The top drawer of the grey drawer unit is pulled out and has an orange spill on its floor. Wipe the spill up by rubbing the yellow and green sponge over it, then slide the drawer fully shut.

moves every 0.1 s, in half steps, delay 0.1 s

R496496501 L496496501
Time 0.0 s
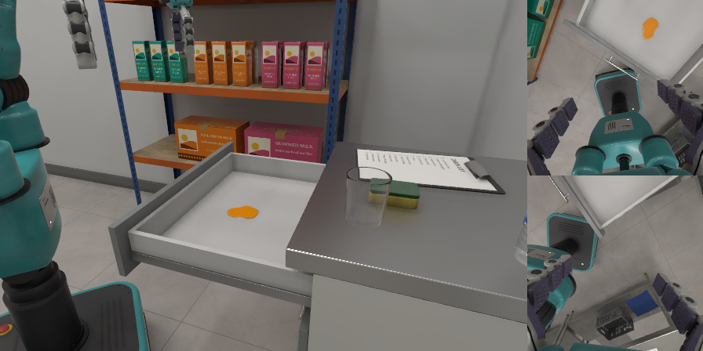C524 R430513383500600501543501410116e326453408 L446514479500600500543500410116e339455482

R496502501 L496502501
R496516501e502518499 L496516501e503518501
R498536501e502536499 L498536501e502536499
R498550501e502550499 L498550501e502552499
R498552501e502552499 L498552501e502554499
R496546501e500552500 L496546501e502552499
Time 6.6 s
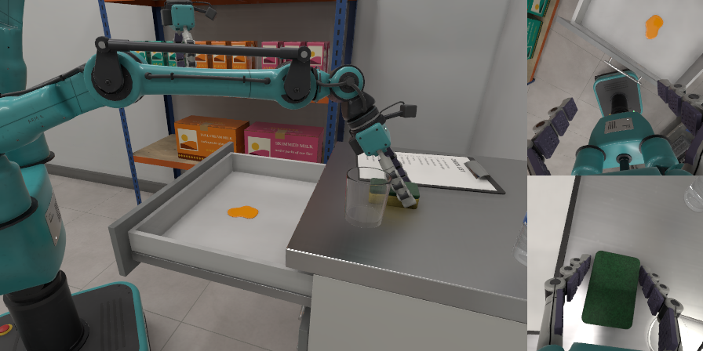C524 R572577400555581483469500405075e430520406 L446527479500600500543500410116e338467482

hold
hold
R498496501
hold
hold
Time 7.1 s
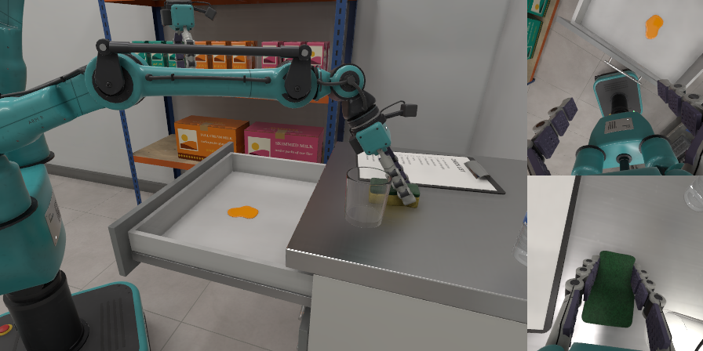C524 R572577400555582483469500405046e431521406 L446527479500600500543500410116e338467482

hold
R495474510
R489452523499496498500
R466436542499488498500
R439436556499478498500
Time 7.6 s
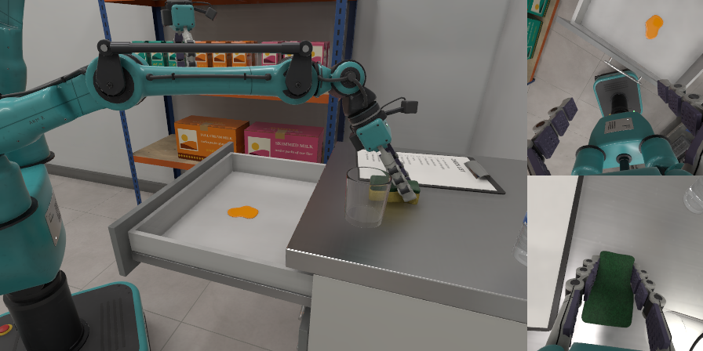C524 R572576401555582483469500405046e430520407 L446527479500600500543500410116e338467482

R410454562500470500500
R390474565500462500500
R379492560500458500500
R377500559500456500500
R381504558500456500500
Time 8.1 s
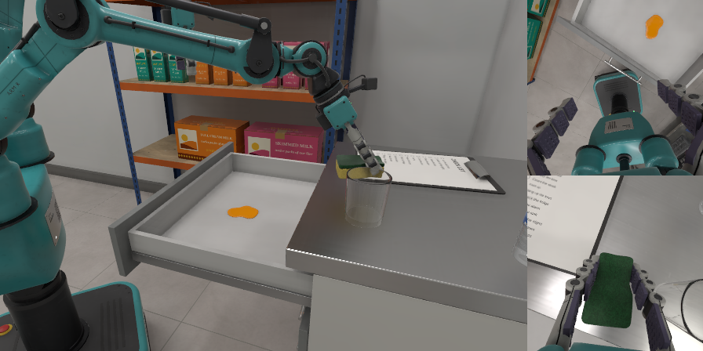C524 R554566414558581495492500400046e413492408 L446527479500600500543500410116e338467482

R381508560501456502500
R385514558501456502500
R387522558501454502500
R389530557501454502500
R391538558501454502500
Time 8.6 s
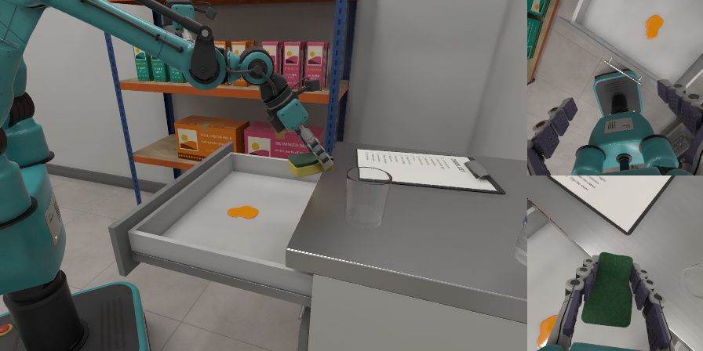C524 R529569427557581515525500403046e396477408 L446527479500600500543500410116e339468482

R391550558501454502500
R391560558501454502500
R399572557501456502500
R409580554501456502500
R414586550501456502500
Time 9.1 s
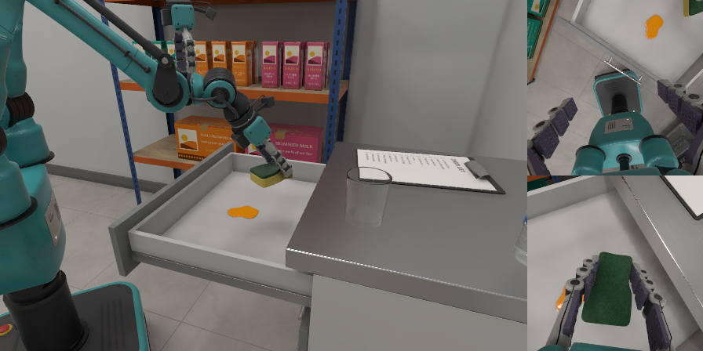C524 R506581440549581533555500417046e390474408 L446527479500600500543500410116e339468482

R417592547500458500500
R426598542500464500500
R440602534501472502500
R459592523499482503500
R475574513499490503500
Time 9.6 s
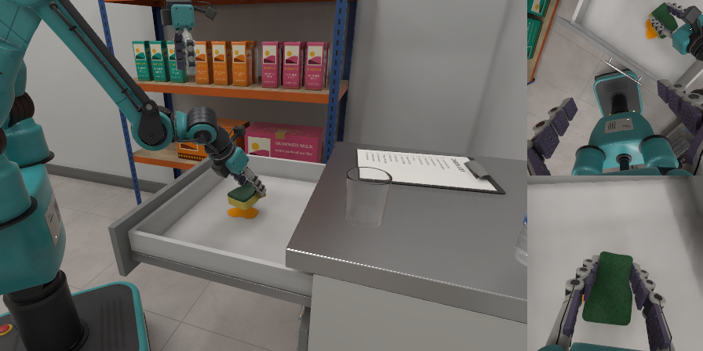C524 R489602449539580546576499436046e399479411 L446527479500600500543500410116e339468482

R487544505
hold
hold
R498498501
hold
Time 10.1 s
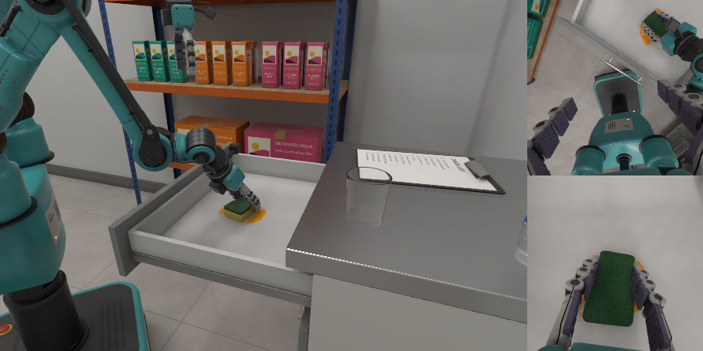C524 R486612451536580547579500439046e406485412 L446527479500600500543500410116e339468482

hold
hold
hold
hold
hold
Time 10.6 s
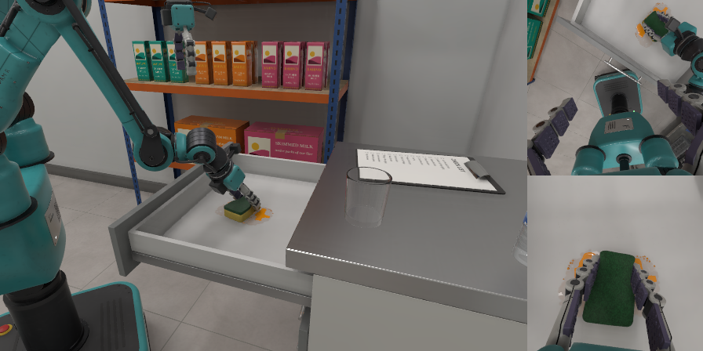C524 R486612451536581547579500439046e406485412 L446527479500600500543500410116e339468482

hold
hold
hold
hold
hold
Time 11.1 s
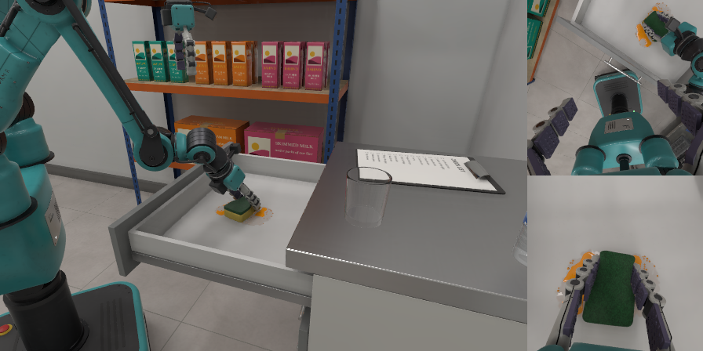C524 R486612451536581547579500439046e406485412 L446527479500600500543500410116e339468482

hold
hold
hold
R509498501
R532498501
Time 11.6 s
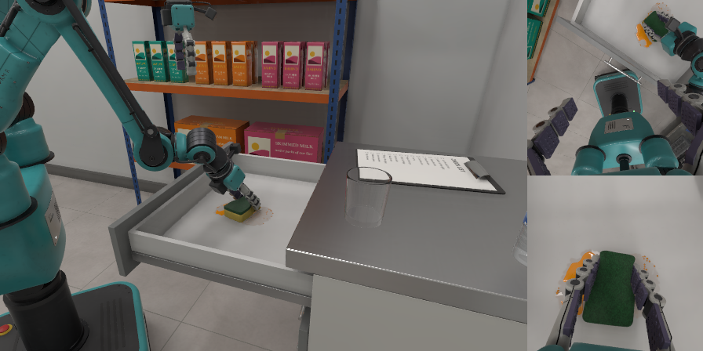C524 R486612451536581547579500439046e406485412 L446527479500600500543500410116e339468482

R540498516
R519498542
R482498562
R450498567
R428498554
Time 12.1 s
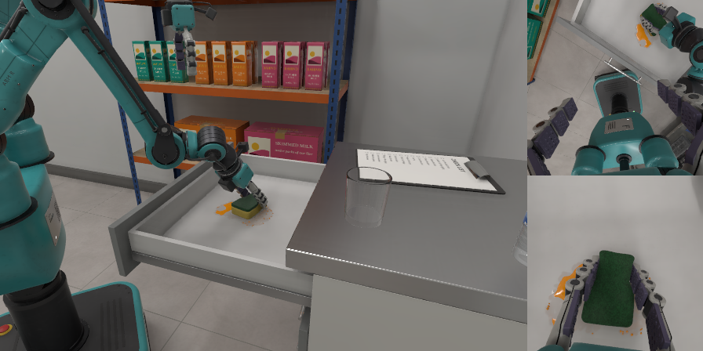C524 R491613456536581547579500439046e407487415 L446527479500600500543500410116e339468482

R417498534
R414498510
R420498480
R442498451
R474498428
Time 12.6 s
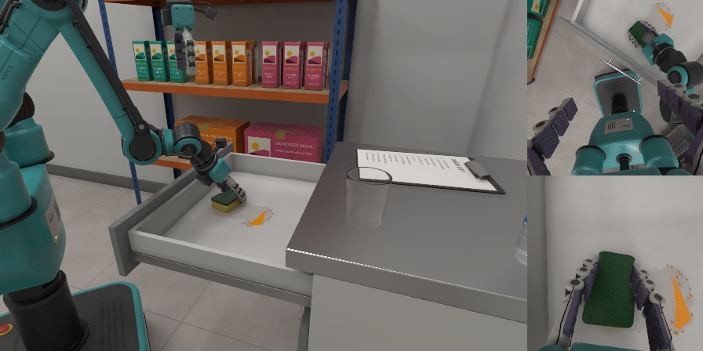C524 R476613463537581547579500439046e402483419 L446527479500600500543500410116e339468482

R507498419501498502500
R532500418
R549500425
R561500433
R571498445
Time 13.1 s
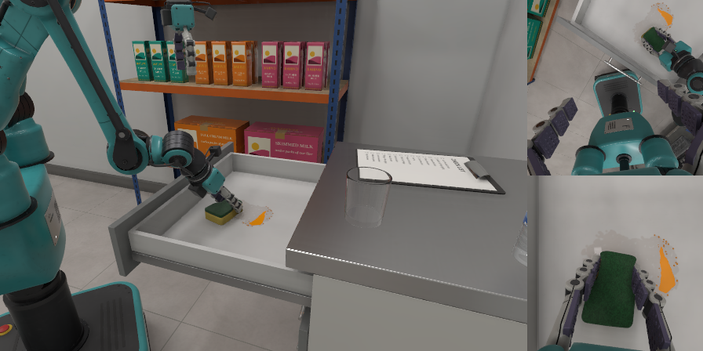C524 R474613448536580548580501439046e403483410 L446527479500600500543500410116e339468482

R579498454
R586498467
R589498483
R587498505
R577498532
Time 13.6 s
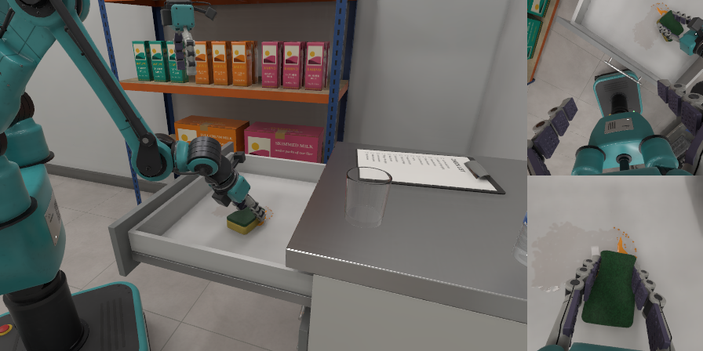C524 R492613437535581548580501440046e408487405 L446527479500600500543500410116e339468482

R557498558
R527498580
R498498588
R477498583
R470498564
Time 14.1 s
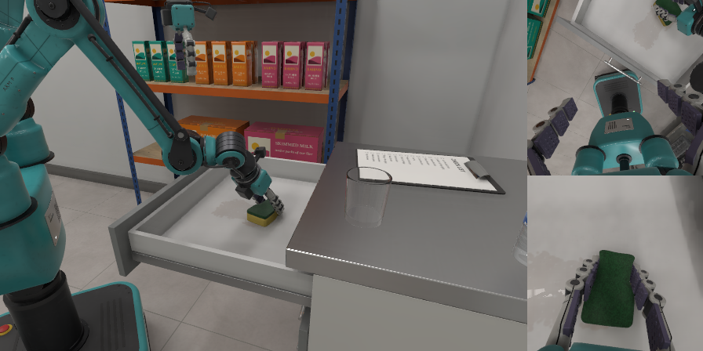C524 R503613447535581547580501439046e412491410 L446527479500600500543500410116e339468482

R478496540
hold
hold
R498498505
hold
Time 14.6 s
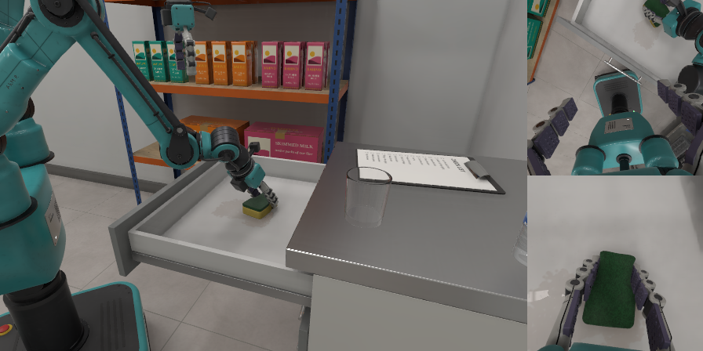C524 R499613455536581547579500439046e410490414 L446527479500600500543500410116e339468482

R500486500
R504466499500502500500
R511438494500506500500
R522408486500514500500
R535390475499524498500
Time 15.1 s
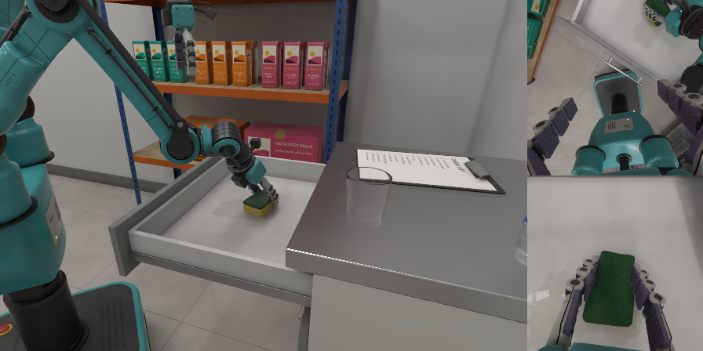C524 R500608455536581547579501438046e408487413 L446527479500600500543500410116e339468482

R548386468499534498500
R557392464499540498500
R565398462502544499500
R567404457501544497500
R572412451499544498500
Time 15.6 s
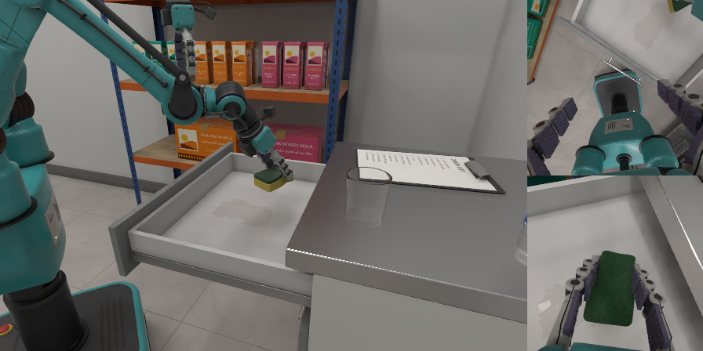C524 R510586448545581537562501422046e397478411 L446527479500600500543500410116e339468482

R575422448499546498500
R581436447499546498500
R587448445499546498500
R592458443499546498500
R597466440499546498500
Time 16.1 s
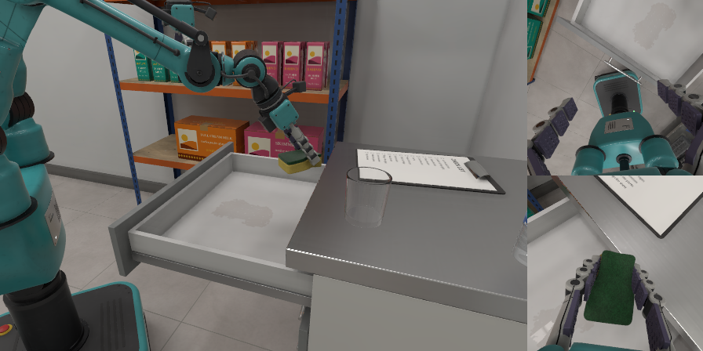C524 R525571438554581521536500407046e397478410 L446527479500600500543500410116e339468482

R603476437499544498500
R608484434499544498500
R610490433499544498500
R610496433499544498500
R610498433499544498500
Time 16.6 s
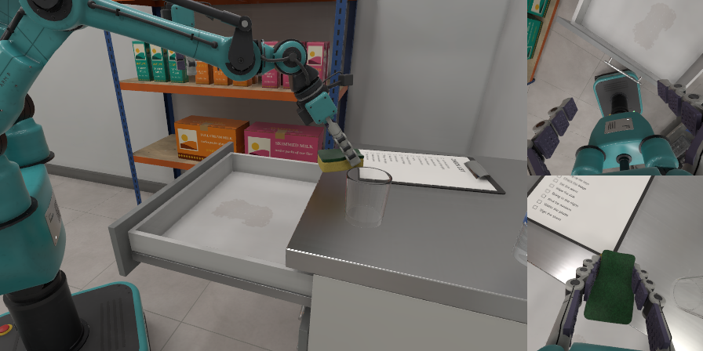C524 R550566422557582500500500400046e410489410 L446527479500600500543500410116e339467482

R603510431499542498500
R586534431499534498500
R560552436499524496500
R532556452499514496500
R511544471499506496529
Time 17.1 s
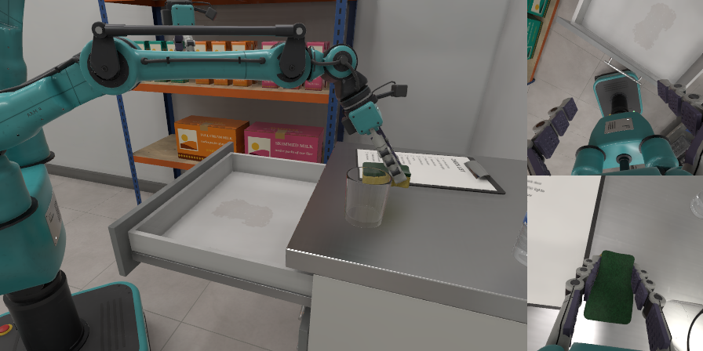C524 R569569409555582485474500403046e429517409 L446527479500600500543500410116e338467482

R500524487499502498500
hold
hold
hold
hold
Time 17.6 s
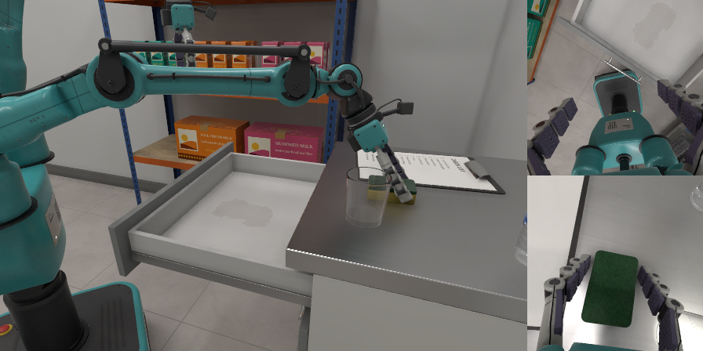C524 R572577404555582483470500405075e430521408 L446527479500600500543500410116e338467482

hold
hold
R491474505 L489518498500508500471
R486452509 L479544495500516500460
R478420514 L466574493500526500460
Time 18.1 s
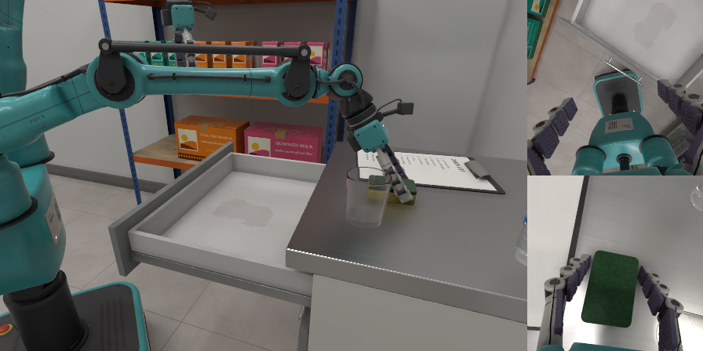C524 R572577404555582483470500405075e430520408 L446527479500600500542500409116e338467482

R467402514501500502500 L459594491499532498460
R452394509502500506500 L455608488500538500460
R439396501504500511500 L456612484500540500460
R423406492506500517500 L455612482500540500460
R410416486508500523540 L456612484500540500460
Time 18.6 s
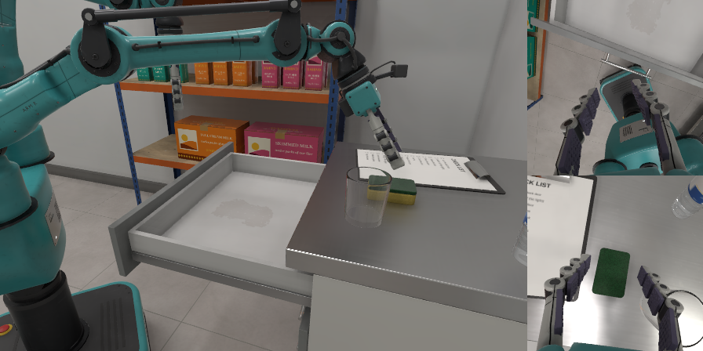C524 R565557406552583483470500405075e425508408 L438548477500600500518500402040e332466482

R402426482509500526540 L457614486500540500500
R405434483509500526540 L455614487500540500500
R422448485506500523540 L457616486498538501500
R443460489504500518500 L459616485498536501500
R468476493 L464616488500532500500
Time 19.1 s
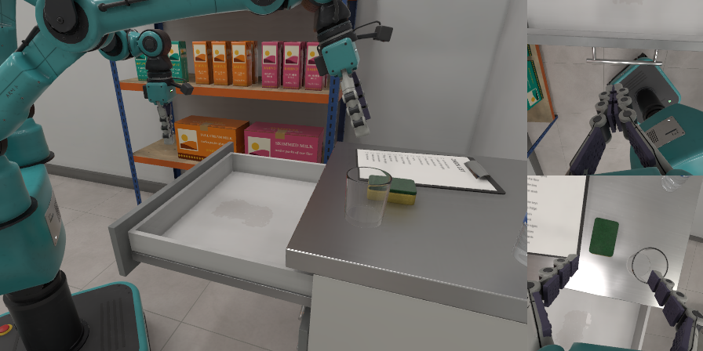C524 R546542403537592489470501405114e416496405 L429575473501600500488500401000e334466481

L471616491501528502500
R494494500 L479614495501522502500
L486610497500516500500
L492592496500510500500
L496568495
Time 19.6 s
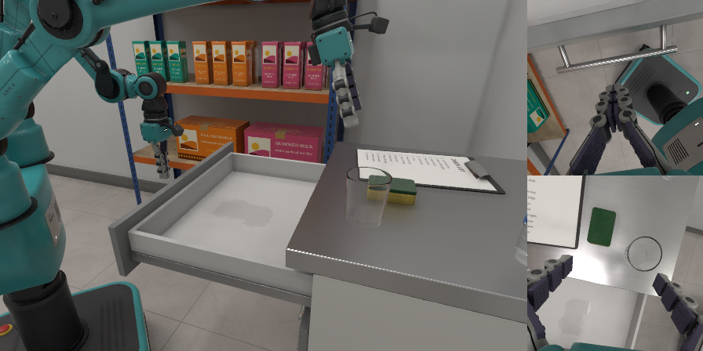C524 R542539402533594490470501405116e415495405 L423601471500600500469500405000e348472479

L499536498
L499514498
L498500501
hold
hold
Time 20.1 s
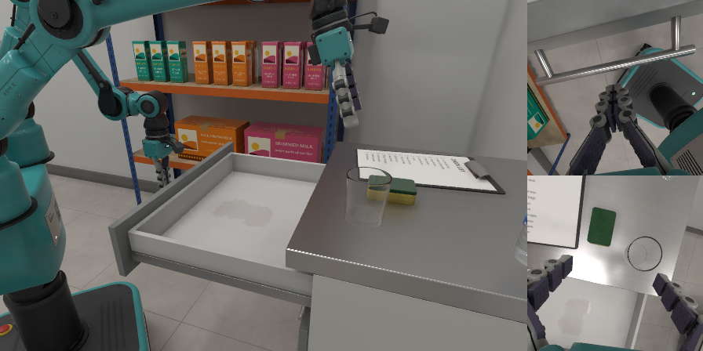C524 R542539402533594490470501405116e415494405 L423610471500600500467500406000e356476478

hold
hold
L496494501
hold
hold
